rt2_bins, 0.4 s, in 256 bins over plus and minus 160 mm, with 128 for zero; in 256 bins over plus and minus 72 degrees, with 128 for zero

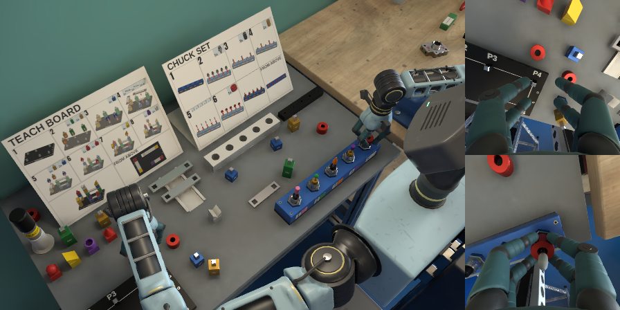R 317 -264 89, 0 0 -100, -34 -94 0, 11, tips 19 -13 130, 19 14 130, -19 15 130, -19 -14 130. L 438 444 119, -1 -1 -100, 37 -93 1, 36, tips 19 26 131, 19 -26 131, -19 -26 131, -19 26 131. Base. Camera -25 554 1119, 44 -37 -82, -64 -77 0

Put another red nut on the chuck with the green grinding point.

0 128 128 128 128 128 128 255 128 128 128 128 128 128 128 128 128 128 128 128 153 144 86 128 129 141 172 128 128 128 128 128 128 128 128 128 128 128 128 128 128 128
